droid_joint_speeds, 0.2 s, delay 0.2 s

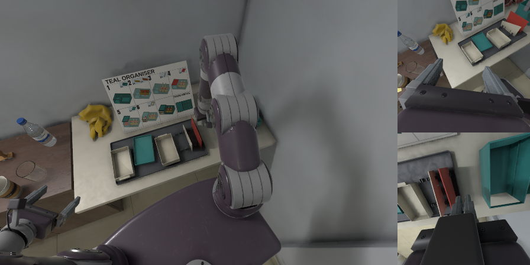R joints 20 59 5 102 3 9 -12, 448 -325 127, 8 -2 -100, -18 -98 1, 10. L joints 54 12 38 128 92 51 -18, 335 273 304, 66 -42 -63, -69 -67 -27, 94. Torso joints 880. Base. Head -30 59. Camera 1 -34 920, 44 -26 -86, -50 -87 0

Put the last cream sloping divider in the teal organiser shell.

[-0.36, 0.09, -0.01, -0.14, 0.09, 0.20, 0.28, 0.89, 0.00, 0.00, 0.00, 0.00, 0.00, 0.00, 0.00, 0.00, 0.000, 0.000, 0.000, 0.00, 0.00, 0.00]
